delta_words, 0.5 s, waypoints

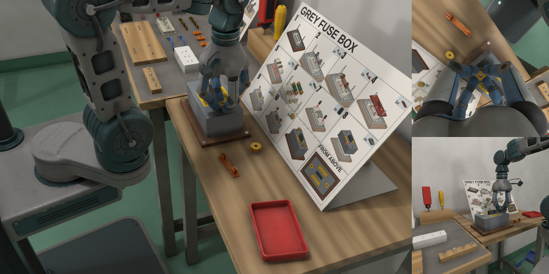R 40 532 742, 0 100 0, -37 0 93, 17, tips 0 -17 157, 18 0 157, 0 19 157, -18 0 157. Base. Camera 633, 0 65 76, 100 0 0

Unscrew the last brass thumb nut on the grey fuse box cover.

R up 1 ccw 66 close 15t500528482i460500469m500461470r539500469 B500500500
